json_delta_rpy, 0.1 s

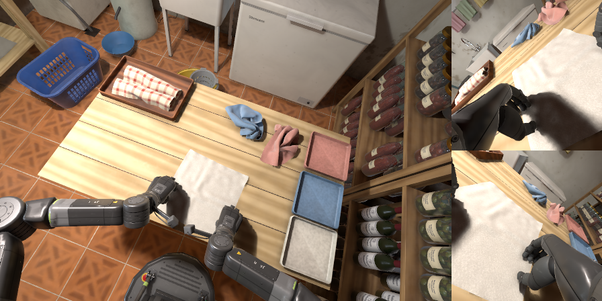R 475 -92 18, 0 0 -100, 100 -7 0, 30, tips 15 24 125, 21 69 126, 4 69 126, -12 70 122, -27 72 110. L 489 133 18, 0 1 -100, -100 7 0, 30, tips 15 -24 125, 21 -69 126, 4 -69 125, -12 -70 122, -27 -72 110. Base. Camera 385 -48 858, 39 5 -92, 34 -93 9

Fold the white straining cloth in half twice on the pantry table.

{"right": {"position": {"x": -0.4, "y": -0.1, "z": -0.9}}, "left": {"position": {"x": 0.1, "y": -0.3, "z": -1.2}}}
